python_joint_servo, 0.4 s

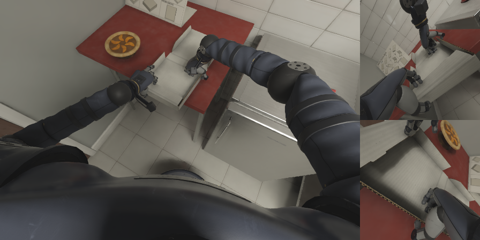R joints 70 -1 -100 40 83 -50 -24, 619 17 866, 0 -36 -93, 40 86 -32, 27, tips 16 17 107, 17 73 104, 6 44 74, -10 40 66, -21 39 60. L joints 8 47 -38 118 5 -53 35, 486 219 914, 29 12 -95, -91 33 -23, 49, tips 19 -15 125, 23 -79 125, 2 -78 125, -16 -136 106, -21 -39 59. Torso joints 809. Base. Head 11 66. Camera 99 9 1498, 41 8 -91, 18 -98 0
right.servo_j([1.222, -0.026, -1.743, 0.707, 1.448, -0.865, -0.416])
right.gripper.move(0.027)
right.move_thumb(0.016, 0.017, 0.107)
right.move_index(0.017, 0.073, 0.104)
right.move_middle(0.006, 0.044, 0.074)
right.move_ring(-0.010, 0.040, 0.066)
right.move_little(-0.021, 0.039, 0.060)
left.servo_j([0.144, 0.823, -0.658, 2.067, 0.081, -0.929, 0.610])
left.gripper.move(0.049)
left.move_thumb(0.019, -0.015, 0.125)
left.move_index(0.023, -0.079, 0.125)
left.move_middle(0.002, -0.078, 0.125)
left.move_ring(-0.016, -0.136, 0.106)
left.move_little(-0.021, -0.039, 0.059)
torso.move(0.809)
base.move(0.000, 0.000, 0.000)
head.move(0.185, 1.150)

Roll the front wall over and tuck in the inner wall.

right.servo_j([1.179, -0.118, -1.746, 0.528, 1.473, -0.899, -0.509])
right.gripper.move(0.038)
right.move_thumb(0.015, 0.017, 0.106)
right.move_index(0.015, 0.097, 0.110)
right.move_ring(-0.010, 0.040, 0.065)
right.move_little(-0.021, 0.039, 0.059)
left.servo_j([0.127, 0.820, -0.662, 2.070, 0.041, -0.903, 0.609])
left.gripper.move(0.048)
left.move_thumb(0.018, -0.015, 0.125)
left.move_middle(0.004, -0.077, 0.125)
left.move_ring(-0.016, -0.134, 0.107)
torso.move(0.808)
